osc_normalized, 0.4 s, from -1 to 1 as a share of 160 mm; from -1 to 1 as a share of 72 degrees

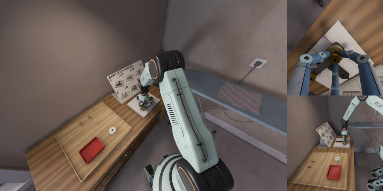R 506 -39 80, -1 0 -100, 76 65 -1, 34, tips 0 -25 146, 22 12 146, -21 13 146. Base. Camera 43 177 790, 60 -27 -75, -42 -91 0

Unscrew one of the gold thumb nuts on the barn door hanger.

[0.003, -0.002, 0.000, 0.000, 0.000, -0.375, 0.52, 0.000, 0.000, 0.000, 0.000, 0.000, 0.000, 0.000, 0.000, 0.000, 0.000, 0.000, 0.000]
